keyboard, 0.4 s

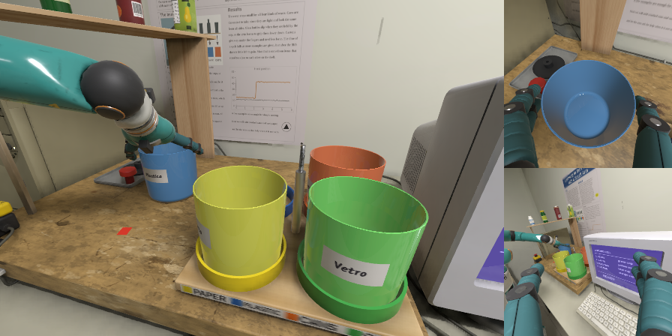R 416 -23 -59, -45 7 89, 89 14 44, 126, tips 0 -75 146, 12 74 147, -12 74 147. L -199 167 495, -8 62 78, 100 1 9, 126, tips 0 75 145, 12 -75 145, -12 -76 145. Base. Head 30 23. Camera 281, 0 39 92, 100 0 0

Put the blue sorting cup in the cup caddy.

L> f6 w4 x1 thumb 0 8 -3 index 0 -2 -2 middle 0 4 -1
